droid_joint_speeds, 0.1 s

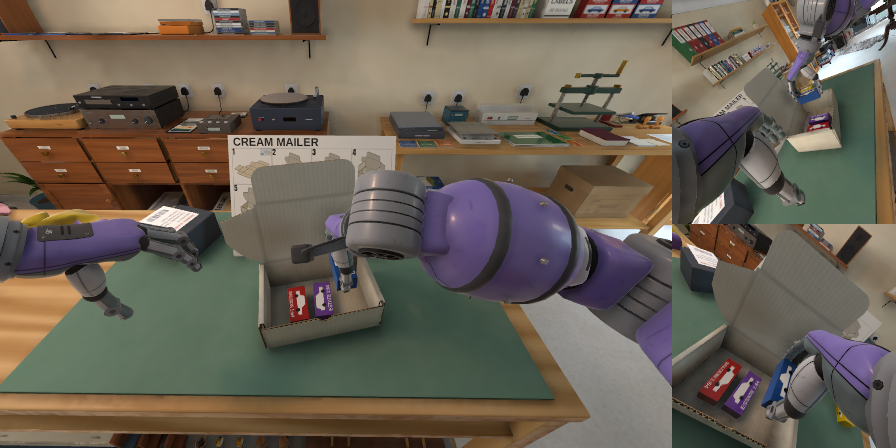R joints 100 30 -73 123 41 -94 71, 486 -7 963, 7 1 -100, 98 21 7, 69, tips 15 7 125, 21 91 125, 4 91 125, -13 85 121. L joints 98 97 -69 131 108 -39 -21, 409 246 1006, 16 -18 -97, -66 71 -24, 84, tips 15 3 124, 21 -96 125, 4 -96 125, -12 -96 122. Torso joints 400. Base. Head 0 38. Camera 183 0 1292, 79 0 -62, 0 -100 0

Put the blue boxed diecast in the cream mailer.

[0.00, 0.01, 0.00, 0.01, 0.00, 0.00, 0.00, 0.43, -0.010, -0.080, 0.020, -0.005, 0.041, 0.000, 0.005, 0.022, 0.011, 0.000, 0.000, 0.000, 0.00, 0.00, 0.01, 0.01, -0.02, 0.00, 0.02, 0.13, 0.000, 0.000, 0.000, 0.000, 0.000, 0.000, 0.000, 0.000, 0.000, 0.000, 0.000, 0.000, 0.000, 0.000, 0.000, 0.00, 0.00, 0.00]
